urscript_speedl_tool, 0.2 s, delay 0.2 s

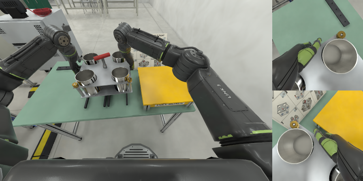R -94 365 494, -62 78 12, 77 57 29, 0, tips 64 96 80, 24 80 105, 4 84 111, -13 79 106, -31 69 91. L -290 361 466, 55 78 32, 82 -57 -3, 0, tips 64 -96 80, 23 -81 105, 5 -84 111, -13 -79 106, -31 -69 91. Base. Head 0 52. Camera 587, 0 79 61, 100 -1 0

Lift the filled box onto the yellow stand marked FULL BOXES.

speedl(in_tool([-0.031, 0.161, -0.116, 0.01, 0.03, 0.04]), a=5) # right
rq_move(255) # right
set_thumb([0.000, 0.000, 0.000]) # right
set_index([0.000, 0.000, 0.000]) # right
set_middle([0.000, 0.000, 0.000]) # right
set_ring([0.000, 0.000, 0.000]) # right
set_little([0.000, 0.000, 0.000]) # right
speedl(in_tool([-0.021, 0.168, 0.107, 0.00, 0.00, 0.00]), a=5) # left
rq_move(255) # left
set_thumb([0.000, 0.000, 0.000]) # left
set_index([0.000, 0.000, 0.000]) # left
set_middle([0.000, 0.000, 0.000]) # left
set_ring([0.000, 0.000, 0.000]) # left
set_little([0.000, 0.000, 0.000]) # left
set_base([0.000, -0.002, 0.00])
set_head([0.00, 0.00])
